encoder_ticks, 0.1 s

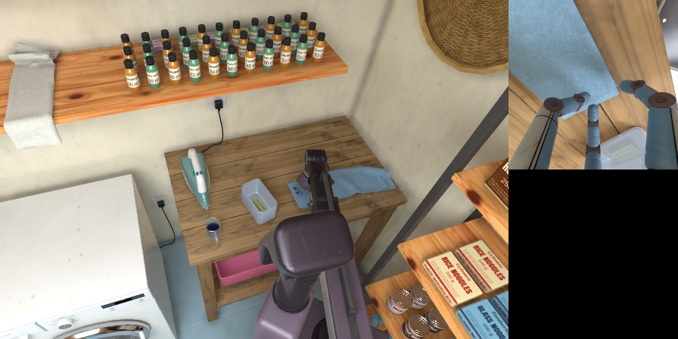R joints -28 93 83 0 -88 -137, 601 296 52, 3 2 -100, -96 26 -2, 37, tips 0 -13 147, 45 26 147, -12 7 147. Torso joints 658. Camera -288 156 1250, 59 25 -77, 44 -90 4
1728,93,83,2052,1050,492,37,0,-13,147,45,26,147,-12,7,147,658

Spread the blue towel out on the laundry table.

1728,93,83,2052,1050,493,37,0,-13,147,45,27,147,-12,7,146,637
